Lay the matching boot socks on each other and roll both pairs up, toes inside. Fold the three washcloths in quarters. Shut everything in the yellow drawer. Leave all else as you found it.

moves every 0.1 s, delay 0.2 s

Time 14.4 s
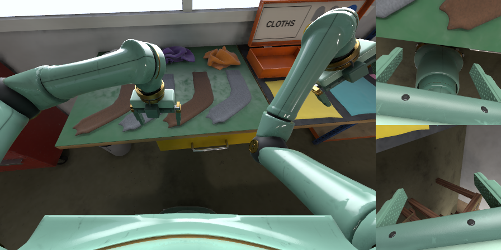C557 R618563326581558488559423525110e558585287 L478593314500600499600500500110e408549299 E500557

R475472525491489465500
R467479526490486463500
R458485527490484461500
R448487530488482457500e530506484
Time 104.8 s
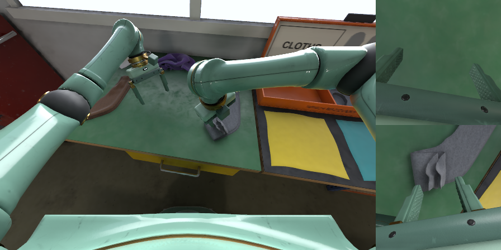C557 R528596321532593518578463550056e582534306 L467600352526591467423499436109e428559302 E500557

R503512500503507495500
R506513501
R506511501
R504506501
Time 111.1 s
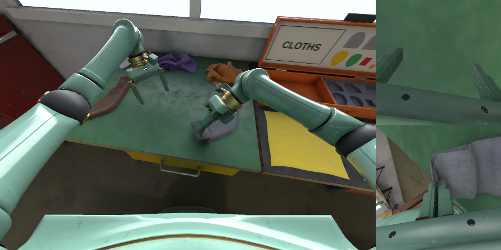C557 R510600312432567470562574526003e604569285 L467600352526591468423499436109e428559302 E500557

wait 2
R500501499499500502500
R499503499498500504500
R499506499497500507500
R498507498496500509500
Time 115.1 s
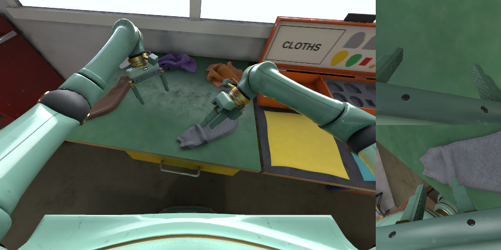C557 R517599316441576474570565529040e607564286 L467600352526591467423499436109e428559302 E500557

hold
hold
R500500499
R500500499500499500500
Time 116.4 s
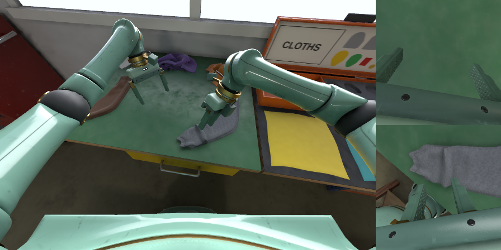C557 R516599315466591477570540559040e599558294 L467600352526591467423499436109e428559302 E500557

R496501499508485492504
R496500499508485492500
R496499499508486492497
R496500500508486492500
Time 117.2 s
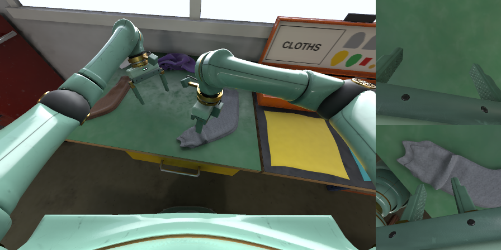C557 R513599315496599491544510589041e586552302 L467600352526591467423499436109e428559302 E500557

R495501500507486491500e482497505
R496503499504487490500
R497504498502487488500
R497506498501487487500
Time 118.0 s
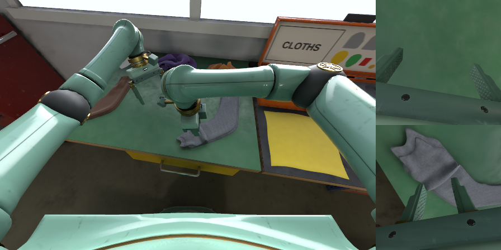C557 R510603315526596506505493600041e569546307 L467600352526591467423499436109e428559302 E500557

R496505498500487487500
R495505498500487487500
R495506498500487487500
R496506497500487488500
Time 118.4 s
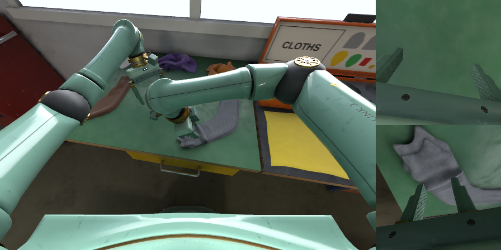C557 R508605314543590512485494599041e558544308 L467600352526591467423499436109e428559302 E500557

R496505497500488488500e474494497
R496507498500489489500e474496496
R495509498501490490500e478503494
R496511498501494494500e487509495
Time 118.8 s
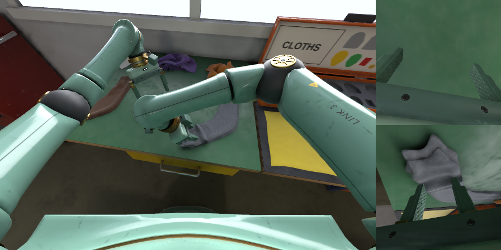C557 R507608313556581521467499594041e547542307 L467600352526591467423499436109e428559302 E500557

R497511497
R499507498
hold
hold
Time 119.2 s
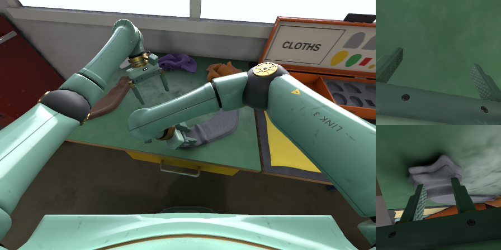C557 R505612312560576525460501592041e540544305 L467600352526591467423499436109e428559302 E500557

hold
hold
R500500500
hold
R500499500
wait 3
R500501500
R499501499500501500500
R497501498
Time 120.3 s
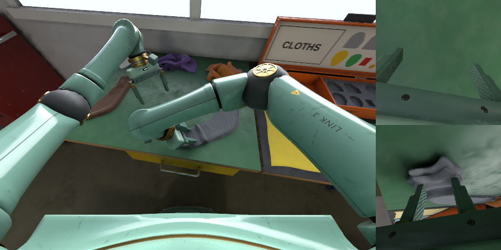C557 R505612313560576525460500592041e540545305 L467600352526591467423499436109e428559302 E500557

R495500498
R494500497
R494500497
R495499497
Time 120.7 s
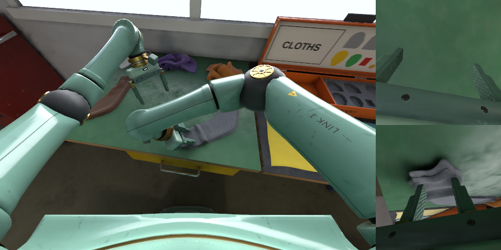C557 R504613312560576525461500592041e539545304 L467600352526591467423499436109e428559302 E500557

R495499497
R496499498
R497500498
hold
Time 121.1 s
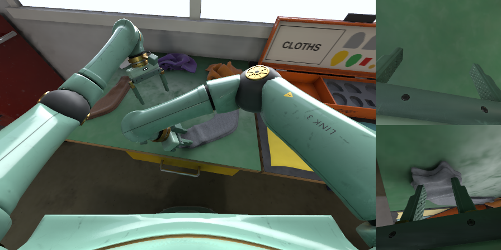C557 R501613311560576525461500592041e536545304 L467600352526591467423499436109e428559302 E500557

hold
R500499500
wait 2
R500502499
R500504498
hold
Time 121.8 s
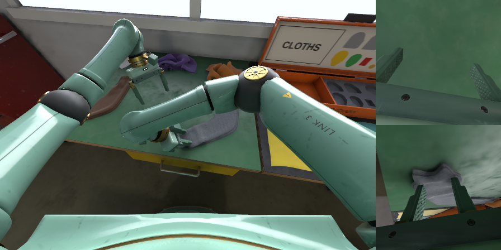C557 R501613311560576525461501592041e536545303 L467600352526591467423499436109e428559302 E500557

hold
hold
hold
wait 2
R500502499500500500494
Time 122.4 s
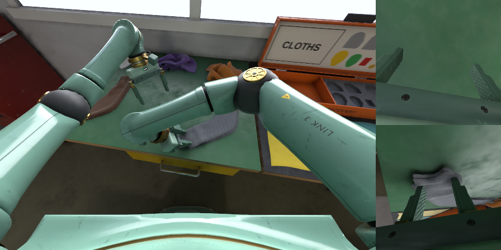C557 R501614311560576525461500592041e535546303 L467600352526591467423499436109e428559302 E500557

hold
hold
hold
R501501499499500501494
hold
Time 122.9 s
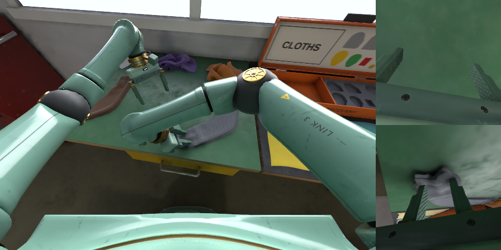C557 R501614311560576525461500592036e535546303 L467600352526591468423499436109e428559302 E500557

hold
R500502500500500500500
R500502500500500500493
hold
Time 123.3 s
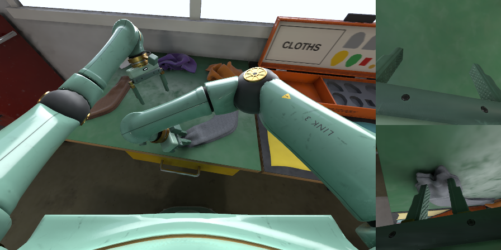C557 R501614311560576525461501592030e536546303 L467600352526591468423499436109e428559302 E500557

hold
hold
R501501499500500500494
hold
R501502499
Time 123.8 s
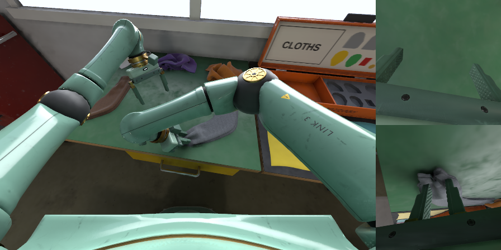C557 R501614311560576525461501592018e535546303 L467600352526591468423499436109e428559302 E500557

hold
R501502499500500500494
hold
R501502500500500500495
hold
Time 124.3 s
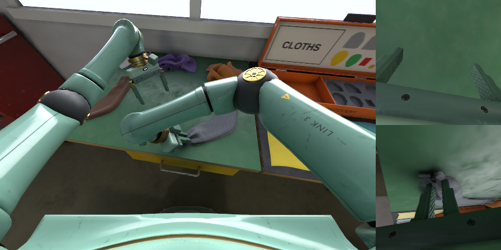C557 R501614311560576525461500592012e535546303 L467600352526591468423499436109e428559302 E500557

hold
hold
hold
hold
R501501500
hold
R501502499
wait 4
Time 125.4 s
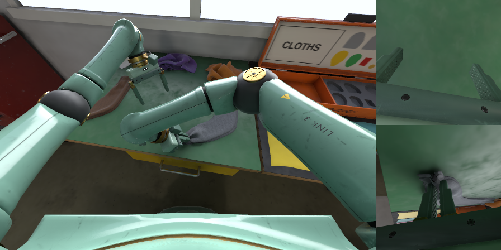C557 R501614311560576525461500592007e535546303 L467600352526591468423499436109e428559302 E500557

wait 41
R501499500498500504500
R501498501496500508500
R502496501494500513500
R502494500493500515500
R502492501493500516500
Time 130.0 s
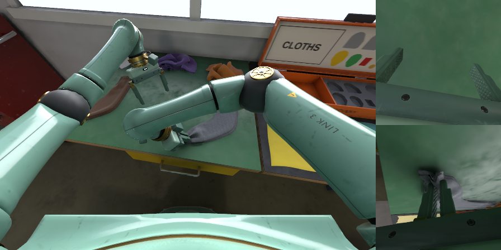C557 R501613311554581522461501592007e539546304 L467600352526591467423499436109e428559302 E500557

R502492500493500517500
R503493501493501517500e537517499
R503493501493501516500e535519496
R503494501493500516500
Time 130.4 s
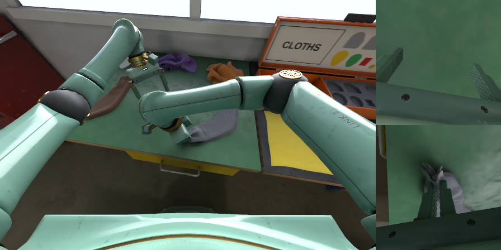C557 R502610311533594513461501592006e554550307 L467600352526591468423499436109e428559302 E500557

R504494501493500516500
R505494501494500516500
R505494501493500517500
R505495501493500517500
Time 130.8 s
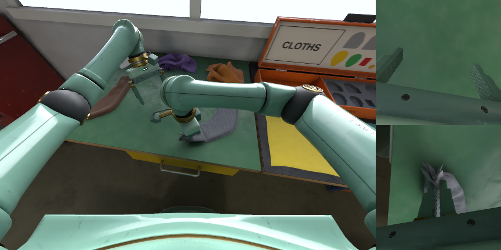C557 R503607312510599503461501592006e568558304 L467600352526591468423499436109e428559302 E500557

R505495501493500516500
R504495501493500516500
R504495502493500516500e520520483
R505496502493500517500
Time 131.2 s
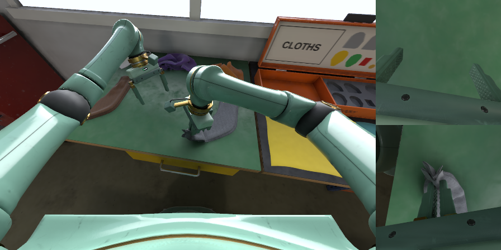C557 R505606313489599494461501592006e580565299 L467600352526591468423499436109e428559302 E500557

R506496502493500517500
R506496502493500516500
R506496501493500516500
R506496501493501517500
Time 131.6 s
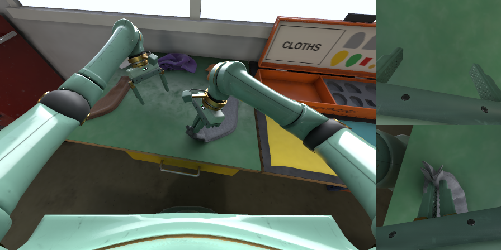C557 R507603314463591483460501592006e589573292 L467600352526591468423499436109e428559302 E500557

R507496502493501517500
R508496503493500517500
R509497503494500516500
R509498503493500516500
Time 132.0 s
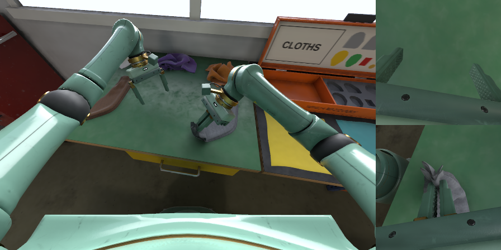C557 R510602315442577474460501592006e595578285 L467600352526591468423499436109e428559302 E500557

R509499503493500516500
R509498503493500516500
R510499504494500515500
R512500504496500509500
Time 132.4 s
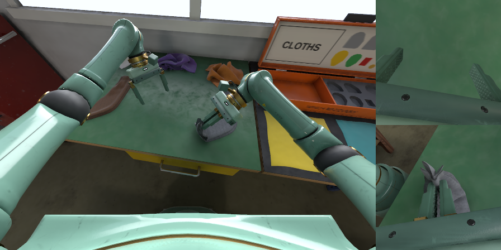C557 R514601316426559467460501592006e598582278 L467600352526591468423499436109e428559302 E500557

R513501504
R510501504
R507501503
R504500501
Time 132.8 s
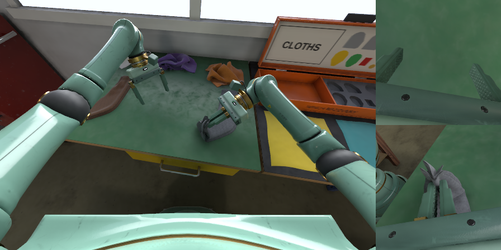C557 R519601318420548464460501592006e599584276 L467600352526591468423499436109e428559302 E500557

hold
hold
hold
R502499501
R505498502500500501500
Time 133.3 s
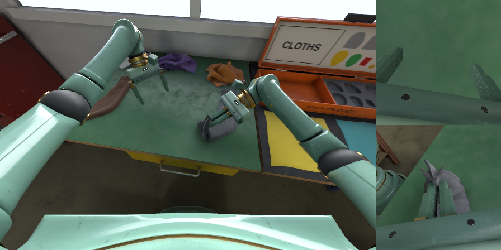C557 R520601319420549464460501592006e600583276 L467600352526591468423499436109e428559302 E500557

R507497503
R509497504500500501500
R510497504500500501500
R510497504500500501500
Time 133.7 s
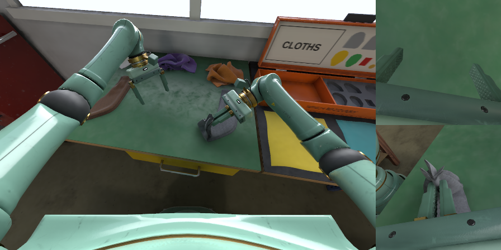C557 R522600320420548464460501592006e601583276 L467600352526591468423499436109e428559302 E500557

R507497503500500501500
R505498502
hold
hold
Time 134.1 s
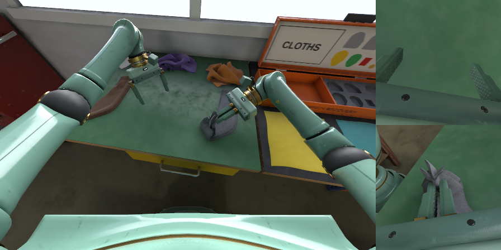C557 R526600322419547464460500592006e602581276 L467600352526591468423499436109e428559302 E500557

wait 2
R503500500500500501508
R506500501499500500528
R510499503499501498500
R513497505500502496510
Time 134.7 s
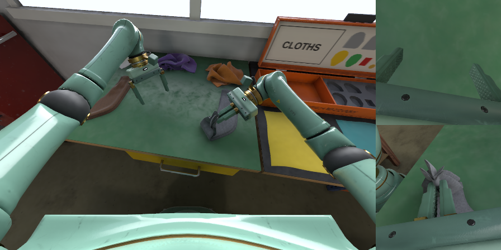C557 R527600322419546464460500592013e602581276 L467600352526591467423499436109e428559302 E500557

R516495507500502492500e507491503
R518494508499503489511
R519493508499504488500
R518494507499504489504
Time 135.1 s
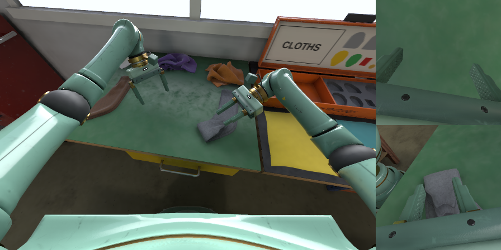C557 R532599324421551466462503592045e605578277 L467600352526591467423499436109e428559302 E500557

R515494506499503491500
R510496504499501493500
R505497502
R502499500500500499500
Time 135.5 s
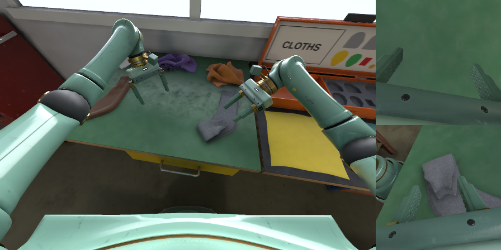C557 R539596327428562469468510594060e608572279 L467600352526591468423499436109e428559302 E500557

hold
hold
R498499499499503497504
R497499498498506494511
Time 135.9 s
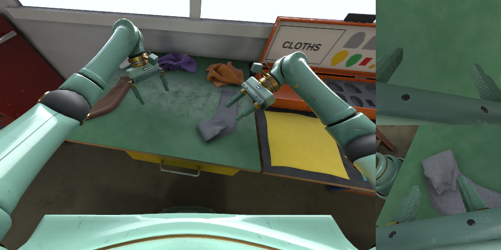C557 R541596328430564469469512594060e609571280 L467600352526591467423499436109e428559302 E500557

R495499498496509492500
R494500498495511490506
R494500498494512488500
R495499498494513488507
